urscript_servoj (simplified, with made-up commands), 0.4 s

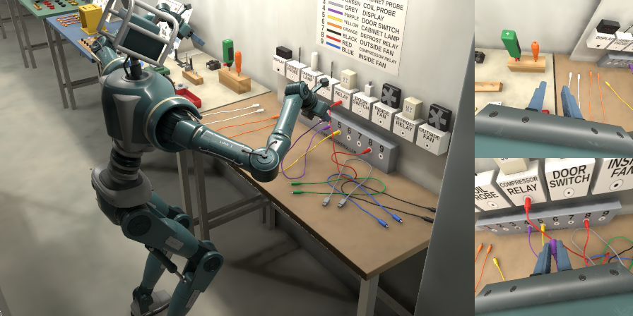R joints 63 59 -45 104 -120 74 28, 586 -315 190, 70 10 -71, 14 -99 0, 12. L joints 134 86 -104 113 -88 73 18, 468 388 303, 70 -14 -70, -20 -98 0, 30. Torso joints 330. Base. Camera -488 -1530 1021, 43 74 -53, 85 -52 -4
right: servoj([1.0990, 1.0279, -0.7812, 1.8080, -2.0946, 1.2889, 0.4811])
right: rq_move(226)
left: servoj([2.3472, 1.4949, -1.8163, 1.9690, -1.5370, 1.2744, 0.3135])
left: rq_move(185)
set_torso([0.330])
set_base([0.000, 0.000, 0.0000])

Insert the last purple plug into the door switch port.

right: servoj([1.2101, 0.8757, -0.8139, 1.4905, -2.1954, 1.2964, 0.4229])
right: rq_move(254)
set_base([0.000, 0.000, -0.0001])
